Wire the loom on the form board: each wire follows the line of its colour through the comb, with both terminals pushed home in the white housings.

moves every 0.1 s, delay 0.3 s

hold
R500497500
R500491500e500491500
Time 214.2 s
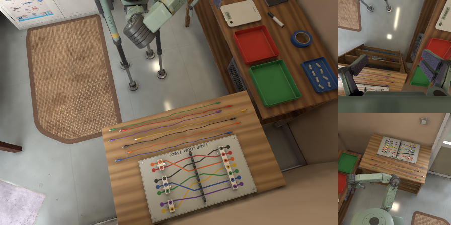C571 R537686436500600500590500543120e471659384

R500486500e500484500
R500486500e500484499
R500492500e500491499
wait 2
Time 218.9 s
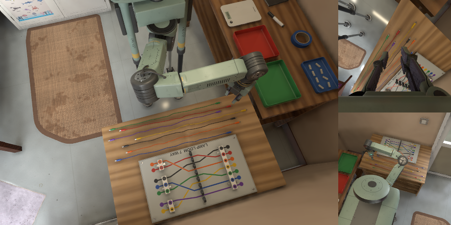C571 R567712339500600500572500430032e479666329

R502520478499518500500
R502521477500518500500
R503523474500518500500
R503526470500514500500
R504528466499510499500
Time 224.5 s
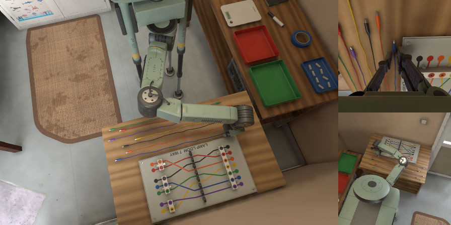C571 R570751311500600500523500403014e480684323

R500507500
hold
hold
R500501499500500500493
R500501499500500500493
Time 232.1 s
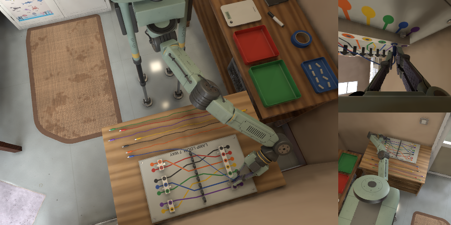C571 R571742254439558447566500425008e533687332

R500508500
R500510500
R500511500
R500510500
R500509500
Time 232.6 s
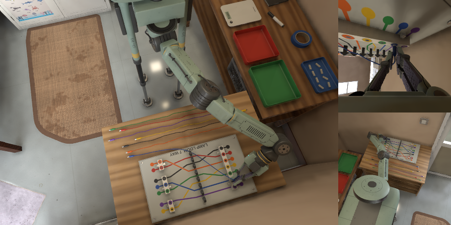C571 R571743254439558446566500425008e533688332

R500510500
hold
hold
hold
hold
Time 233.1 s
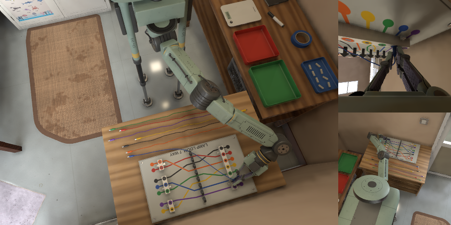C571 R571743254439558446566499425008e533688332

hold
R500505500
R500501500
R500499500
R500498500
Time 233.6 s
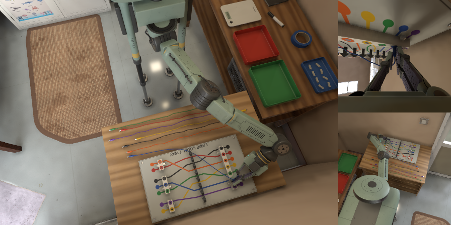C571 R571743254439558446566500425008e533688332

hold
hold
hold
hold
hold
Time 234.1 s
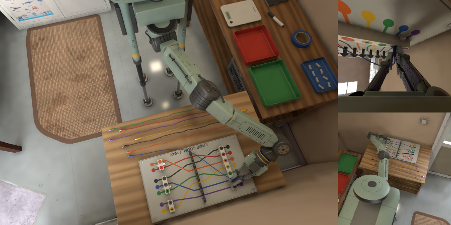C571 R571743254439559447566500425008e533688332

R500500500
hold
hold
hold
R500500500500500500506
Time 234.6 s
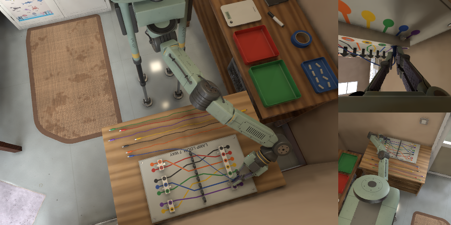C571 R571743254439559447566500425008e533688332

hold
hold
hold
R501497502
R504490505
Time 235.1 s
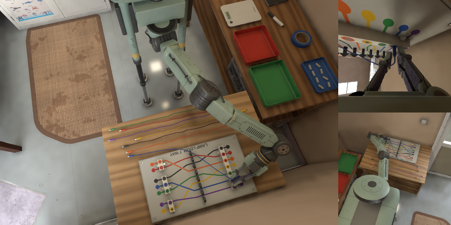C571 R571743254439559447566500425014e533688332

R507484507
R510483508
R509485507
R504492504
hold
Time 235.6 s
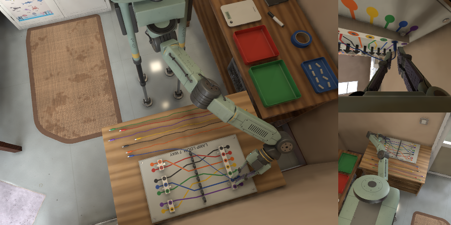C571 R574737257439559447566500425014e534685334

R500501500
hold
R498495501500501499500
R492482502502503496500
R483473503504504492518
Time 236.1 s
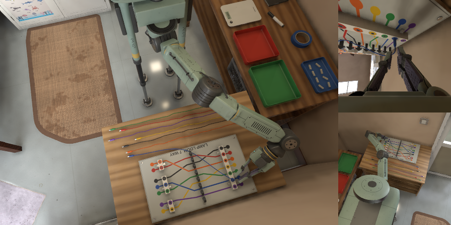C571 R575735258439559447566500425014e535684334

R471471505506506489500
R461477508506507487500
R454489510506507488500
R450499510506507489500
R448504510506507489500
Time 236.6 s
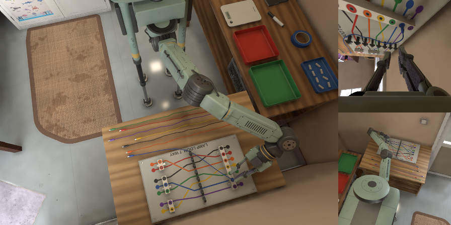C571 R563723260445571456559496419027e518671330

R448505510506506489500
R449505511506506490500
R449506511506507490500e440504503
R449506511506507490500e439511505
R450506510506506490500
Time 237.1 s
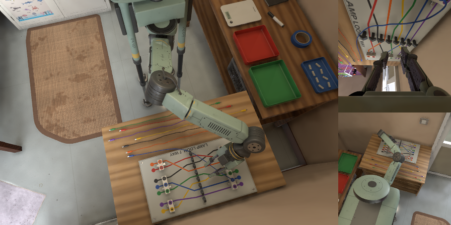C571 R536724266457585469549493413032e485663329

R449505510506506490500
R449505510506506490500
R450505510506506490500
R449505510506506490500
R451505510505506490500
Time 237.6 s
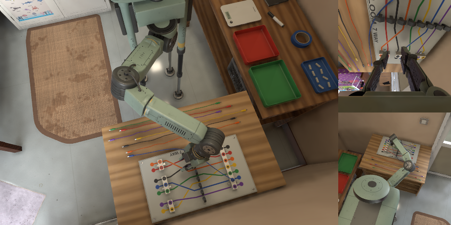C571 R512727271470593481538494408032e459666334

R450505510505506490500
R451506510505506490500
R451507510505505491500
R451511510505505492500
R453516510504504493500
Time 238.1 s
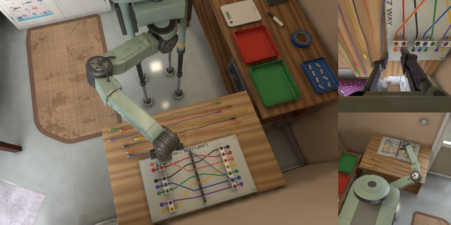C571 R484729277487599493527496404032e434670348

R460523508503503496500
R467526506
R478522504500500500500
R485516503500500500500
hold
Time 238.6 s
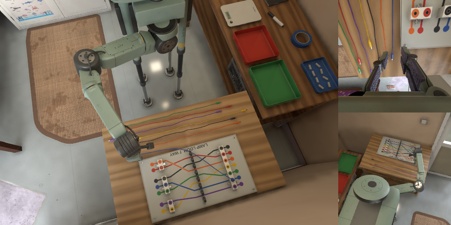C571 R460738282500600500520500402032e419679361

R499502500
hold
R500500500
R500503500500500500482
R500510500
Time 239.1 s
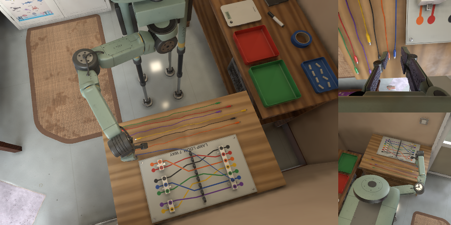C571 R455744283500600500520500402032e416683364

R500516500
R500518500
R500517500500499500500
R500515500
R500510500
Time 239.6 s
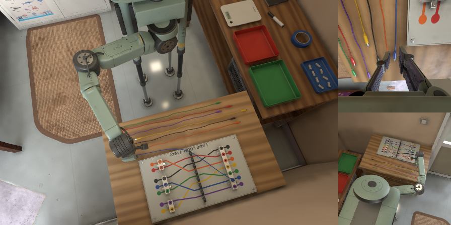C571 R455749283500600500520500402014e415685364

R500505500
hold
hold
hold
hold
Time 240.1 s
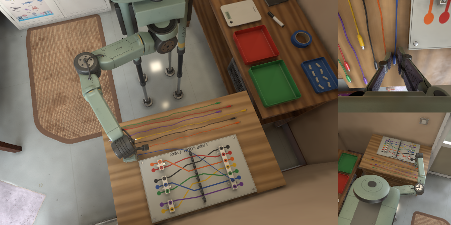C571 R455754283500600500520500402014e415687363

R500502500
R500504500
R499506500
R500505500
R500500500
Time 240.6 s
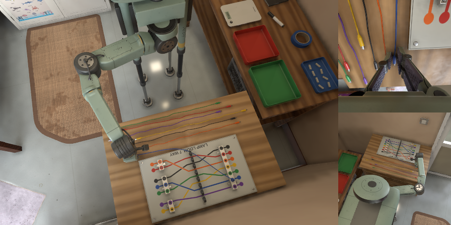C571 R455754283500600500520500402014e415688363

hold
hold
hold
hold
hold
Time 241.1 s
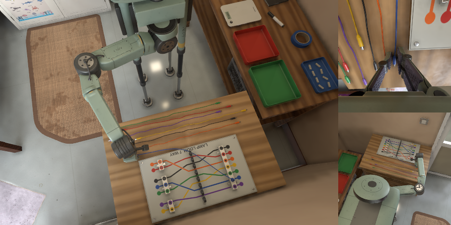C571 R455755283500600500520500402014e415688363

R500500500500500500486
hold
hold
hold
hold
hold
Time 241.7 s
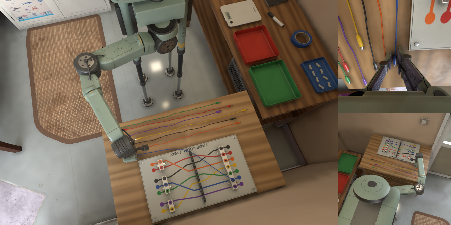C571 R455755283500600500520500402008e415688363

hold
hold
R503490500
R507479502500501499500
R515476511500501497500
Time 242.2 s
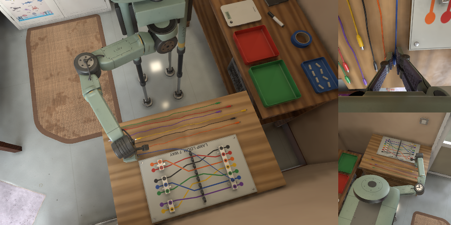C571 R455755283500600500520500402007e415688363

R523480521500501495500
R531482530501502493500
R534483535501503492500
R536483537501502491500
R536483537501502491500
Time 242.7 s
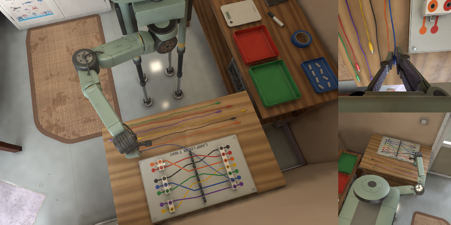C571 R463745289505600500519499402007e413683368

R537483538502502491500
R536482537502502491500
R533478536501503490500
R529472533501504488500
R522463528502504485500
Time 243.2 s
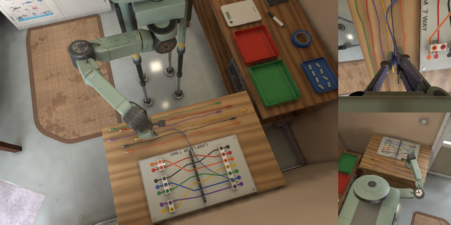C571 R483736309520598500514497401007e409682376

R514455523502504484500
R504450515502504484500
R498448510502504483500
R495446507502504482500
R493445506501505483500e496505515
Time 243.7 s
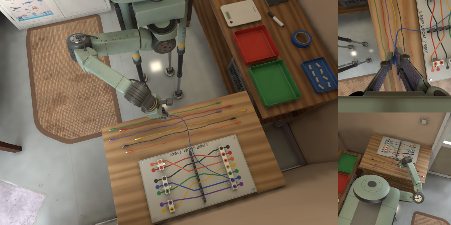C571 R494719324540592499507496400007e406683385

R493445505501505484500e497501513
R492446504501504484500e497503510
R486450495501504484500
R479458483501504486500
R473475470501502491500
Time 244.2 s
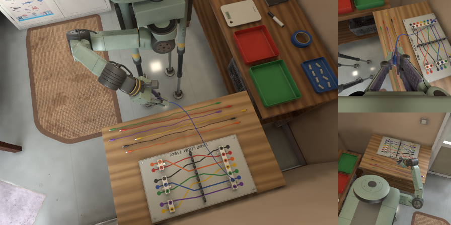C571 R492687329567574496496498400007e403687394

R469490460
R471499455e507497476
R472501452500501500500e510492472
R474501451e512492469
R476501449e515491466
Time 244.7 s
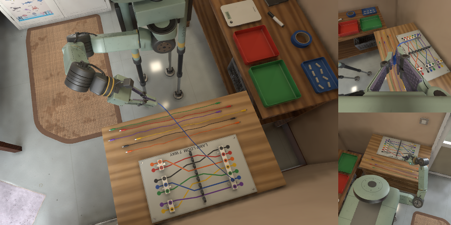C571 R480672318578562494492500400007e404688389

R480501449499502500500e517490467
R482501448499504501500
R485501447500506501500
R488501446500509501500
R491501444499512501500
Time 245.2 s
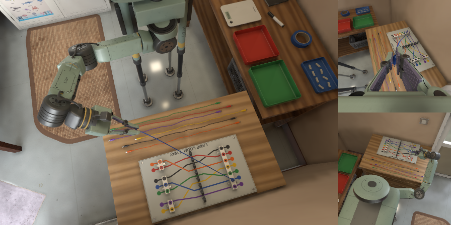C571 R466672289579561493491500400007e414682368

R494502445499515501500
R499502449499517501500
R502502452499519501500
R504501457499519500500
R505502461499519500500
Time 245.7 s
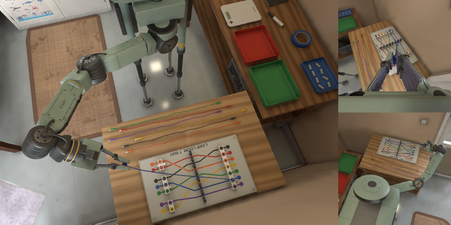C571 R461673260576562478472501404007e427676352

R506503465499518500500
R509504470499516500500
R515508481499511500500
R520512492500506500500
R520514499500503500500
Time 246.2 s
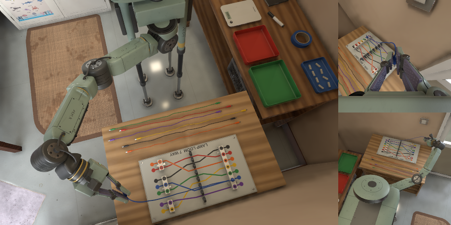C571 R463674239565562455442500418007e431675348

R518512502
R511507503
hold
hold
R500500499
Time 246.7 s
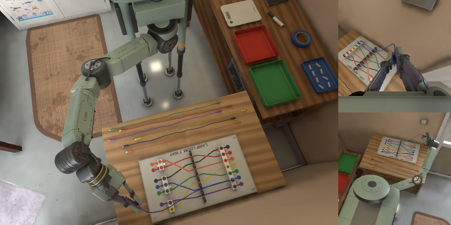C571 R473680236560562449436500423007e428678350

hold
hold
hold
R507507499
R515515498
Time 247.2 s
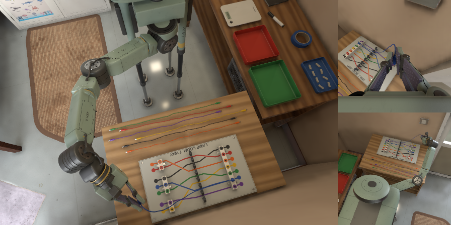C571 R473680236561562450436500423007e428678350

R519521501500499500500e496507501
R519524505500497500500e494509503
R516520506500493500500
R513514504500490500500
R511511502500488500500
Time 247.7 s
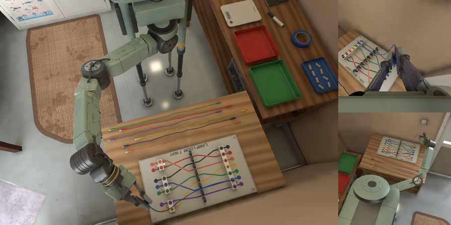C571 R480687237561562450437500423007e427680350

R511509502500488500500
R510509502500488500500
R509508502500489500500
R508507501500490500500
R507506501500492500500
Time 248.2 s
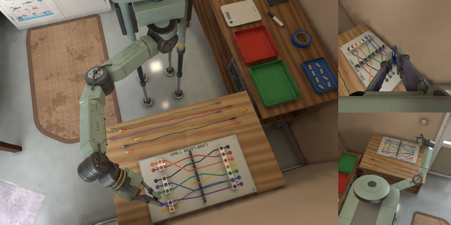C571 R486694238569562463453500412007e430686346

R504504501500495500500
hold
hold
hold
hold
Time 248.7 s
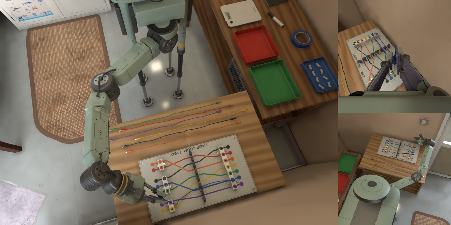C571 R490697239574562473466500406007e435688341

R503501491500497498500
R506502483500493497500
R509503480499492496500
R507503482499494497500
R505502487499495498500
R504501493
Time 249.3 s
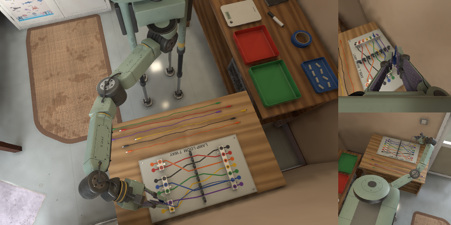C571 R491697234578559478473501404007e442688336

R502500498500499500500
hold
R500500500
hold
hold
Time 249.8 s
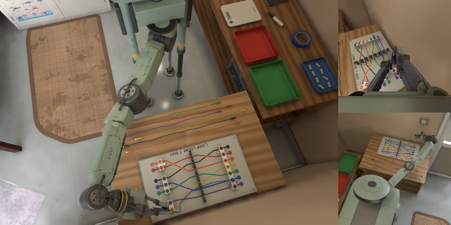C571 R493698230581556483479501402007e464683326

R502501497500504501500
R507502495500508502500
R512503493501512503500
R519504491501514504500
R530511489500510503500
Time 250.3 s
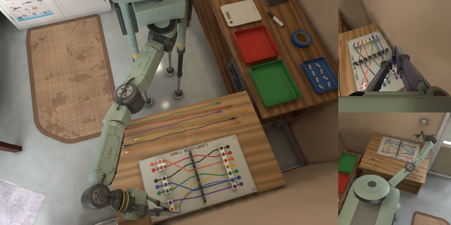C571 R494698229579558480475500403007e460684327

R536519490500505501500
R525528500499497498500
R504534513498490495500
R485535522498485493500
R476534527499484494500
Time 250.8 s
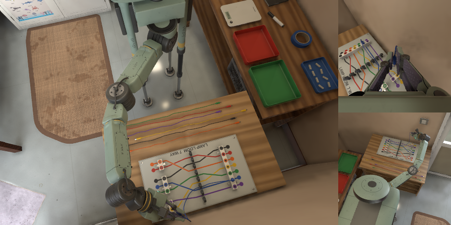C571 R509707225573561470462500407007e450691331

R476534530499484494500
R478533531499486495500
R485533530500491497500
R492532528500496499500
R496529520500498500500
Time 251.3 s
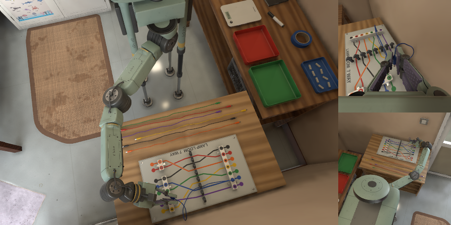C571 R499725239585551489487500401007e441708335

R496524510
R497515503
R499507501
hold
hold
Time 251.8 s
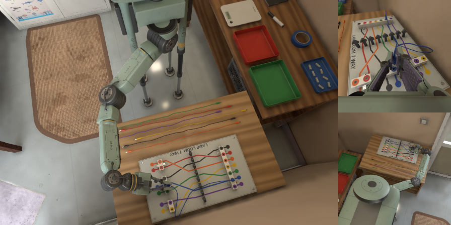C571 R496739248586550492491500400007e434718342

hold
hold
hold
hold
hold
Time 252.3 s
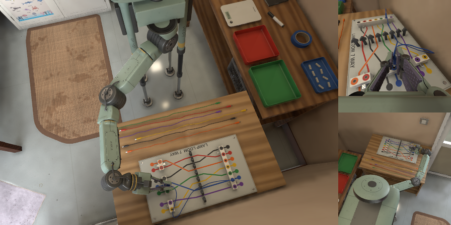C571 R496740248586550492491500400007e434718342

hold
hold
hold
hold
hold
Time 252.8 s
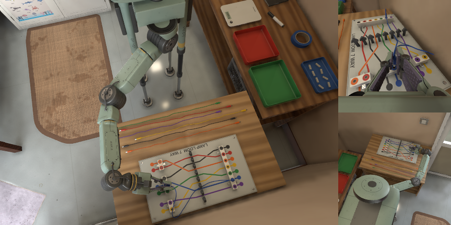C571 R496740248586550492491500400007e434718342

hold
R500502500
R500505500
R500506500
R500505500
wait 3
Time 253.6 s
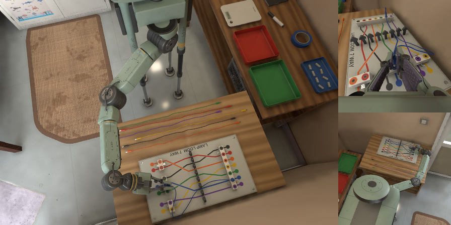C571 R496741248586550492491500400007e434719343

hold
R499503500
R498504500
R497504500
R497504500
hold
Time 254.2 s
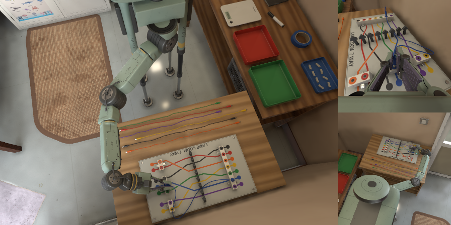C571 R496742248586550492491500400007e434720343

hold
R495503500
R493502500
R491502500
R491502500
R492502500
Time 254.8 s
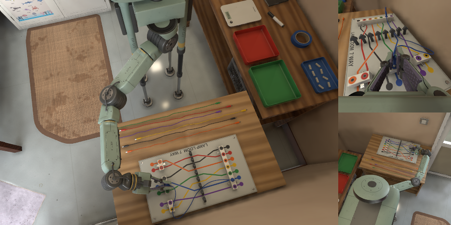C571 R495742248587549492492499400007e434720343

R494502500
R495502500
hold
R498501500
R501500501
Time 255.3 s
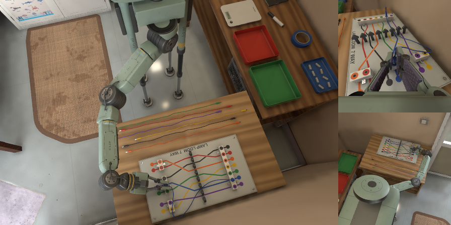C571 R493741249587549492492500400007e434719343

R501502501
R500504501
hold
hold
R500507500
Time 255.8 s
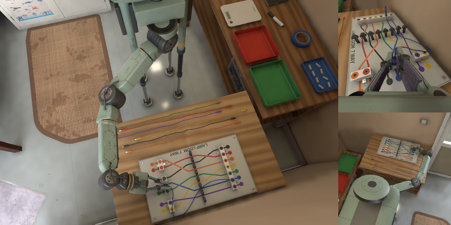C571 R493741249586550492491499400007e433719343

R500510500
R500512500
R500512500
R500511500
R500513500
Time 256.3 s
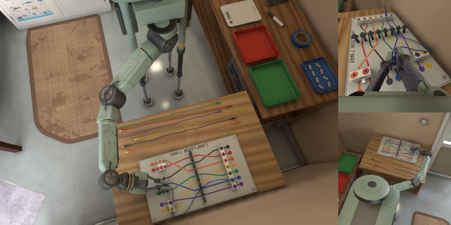C571 R492742249587549492491499400007e434720343

hold
hold
hold
R500507500
R500502500
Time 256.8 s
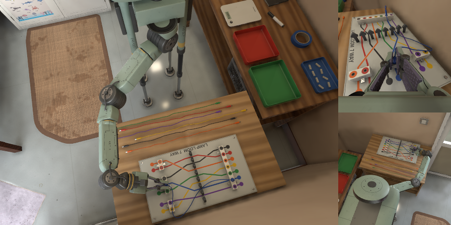C571 R492743249587548492491498400007e434721343

R500499500e498493500
R500497500
hold
hold
R500500500
hold
